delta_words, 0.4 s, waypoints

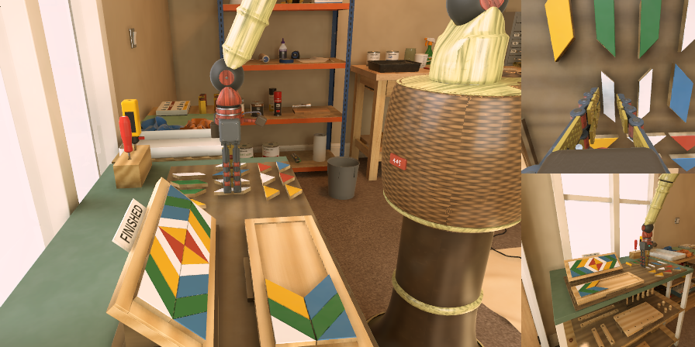R -80 400 956, 0 100 0, -9 0 100, 29. Base. Camera 445, 0 37 93, 100 1 0

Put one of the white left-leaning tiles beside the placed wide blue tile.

R down 4 near 1 B500500500
